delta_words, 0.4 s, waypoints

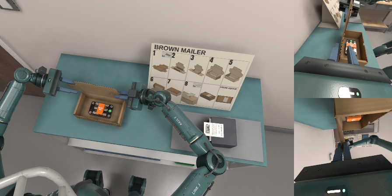R -126 804 344, -90 37 22, -18 13 -97, 5. L -318 809 380, 93 36 -11, -17 14 -98, 26. Base. Camera 938, 0 93 38, 100 0 0

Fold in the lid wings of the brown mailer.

R right 1 tipaway 0 close 5 L left 62 up 9 away 38 tipaway 0 open 12 B500500500
